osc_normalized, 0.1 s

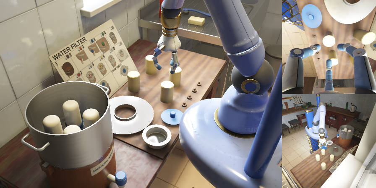R 435 -104 188, -1 0 -100, 94 -34 -1, 53, tips 0 -34 147, 30 17 147, -30 17 147. Base. Camera -148 672 805, 54 -57 -62, -73 -68 -1

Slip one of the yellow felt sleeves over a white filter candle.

[0.000, 0.002, -0.065, 0.000, 0.000, 0.000, 0.26, 0.000, 0.000, 0.000, 0.000, 0.000, 0.000, 0.000, 0.000, 0.000, 0.000, 0.000, 0.000]
